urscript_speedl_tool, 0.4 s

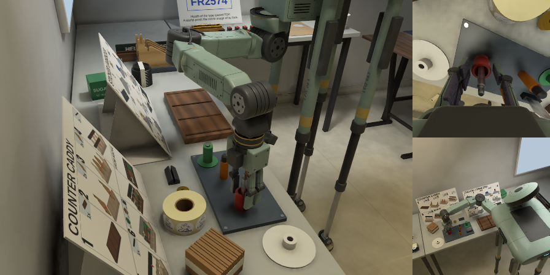R 98 555 613, 0 100 0, -61 0 79, 48. Base. Camera 612, 1 55 84, 100 -2 0

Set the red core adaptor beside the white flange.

speedl(in_tool([0.000, 0.000, 0.000, 0.00, 0.00, 0.00]), a=5)
rq_move(199)
set_base([0.000, 0.000, 0.000])
